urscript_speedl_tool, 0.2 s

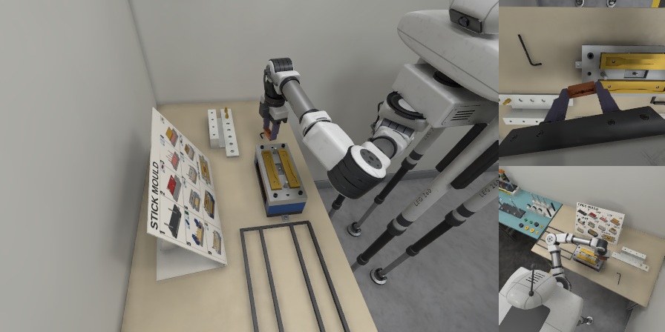R 101 547 664, -1 100 1, 39 1 -92, 49. Base. Camera 1564, 4 74 67, 100 -5 0

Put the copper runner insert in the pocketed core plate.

speedl(in_tool([-0.026, 0.262, -0.011, -0.02, -0.01, 0.46]), a=5)
rq_move(164)
set_base([0.000, 0.000, 0.00])
